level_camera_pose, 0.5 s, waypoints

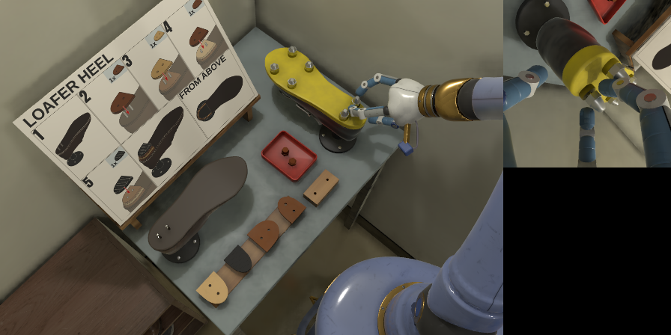R 186 859 511, -66 65 37, -60 -76 27, 51, tips 0 -54 147, 20 11 147, -21 12 147. Base. Camera 1008, -5 92 40, 100 5 0
R547715378434565537440424527051t500500500i500500500m500500500 B500500500

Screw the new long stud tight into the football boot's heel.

R545708378471593524439463570051i500500499
